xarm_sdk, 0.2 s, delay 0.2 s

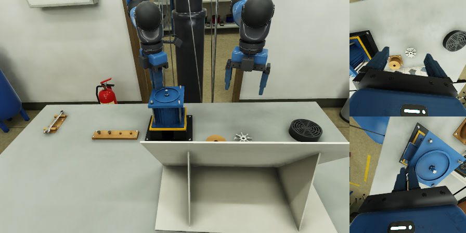R 417 -117 164, 0 0 -100, 79 61 0, 10. L 459 171 169, 0 0 -100, 34 94 0, 94. Camera 1042 -4 525, -78 -7 -63, -5 100 -6
right.set_servo_cartesian([417.4, -116.6, 163.8, -180.0, -0.3, 127.5])
right.set_gripper_position(88)
left.set_servo_cartesian([459.4, 171.0, 169.2, -179.9, 0.0, 160.3])
left.set_gripper_position(850)

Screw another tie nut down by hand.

right.set_servo_cartesian([418.5, -117.9, 164.5, -180.0, -0.2, 127.9])
right.set_gripper_position(116)
left.set_servo_cartesian([459.6, 170.7, 169.1, -179.9, 0.0, 160.3])
